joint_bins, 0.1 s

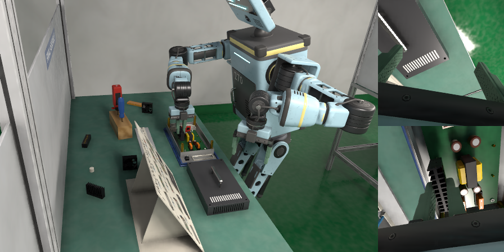R joints 95 5 -99 89 84 -80 -6, 408 45 83, -1 0 -100, -100 0 1, 17. L joints 109 102 -96 133 89 -91 79, 262 451 184, 1 1 -100, -74 68 0, 110. Torso joints 500. Base. Camera 790 1318 806, -28 -84 -46, -96 29 6

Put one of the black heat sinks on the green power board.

126 128 127 127 126 129 128 0 128 128 128 128 128 128 128 255 128 128 128 128
